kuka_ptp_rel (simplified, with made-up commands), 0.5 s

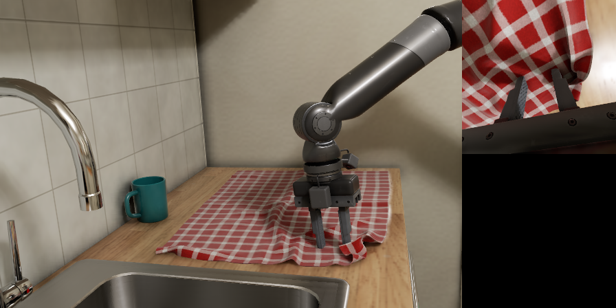R joints -37 35 -7 87 9 63 128, 559 345 16, -11 3 -99, -97 20 11, 38. Camera 463 1170 369, 32 -92 -21, -95 -31 -7

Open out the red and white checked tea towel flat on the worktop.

PTP_REL {A1 -2.67, A2 -2.43, A3 -0.92, A4 4.18, A5 -1.77, A6 -4.28, A7 2.50}
GRIP(74.4)
